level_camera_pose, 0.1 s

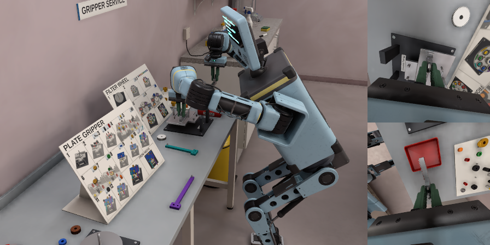R 160 655 1861, 0 100 1, -94 0 35, 11. L -21 745 1604, 1 100 3, -94 0 34, 11. Base. Camera 828, -1 44 90, 100 1 0
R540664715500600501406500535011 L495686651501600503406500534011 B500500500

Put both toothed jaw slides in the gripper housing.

R540664715500600501406500535000 L494686651501600503406500534000
